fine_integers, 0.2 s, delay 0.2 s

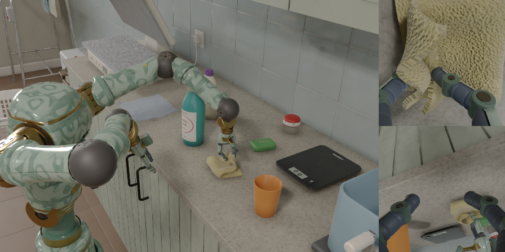R 292 56 110, 34 33 -88, -48 87 14, 33, tips 0 -22 97, 0 22 97. L 464 249 36, 0 0 -100, -89 -46 -1, 3, tips 0 -3 95, 0 -17 96. Camera 621 -768 707, -23 85 -48, 97 26 0
29200,5586,11039,-6327,26252,3467,3295,0,-2217,9655,0,2168,9671,46394,24868,3562,-26779,16325,-26,340,0,-250,9508,0,-1680,9626

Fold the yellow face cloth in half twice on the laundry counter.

29225,5578,11028,-6325,26249,3475,3313,0,-2263,9685,0,2176,9666,46895,25172,2999,-26779,16323,-18,0,0,-599,9206,0,-507,9253
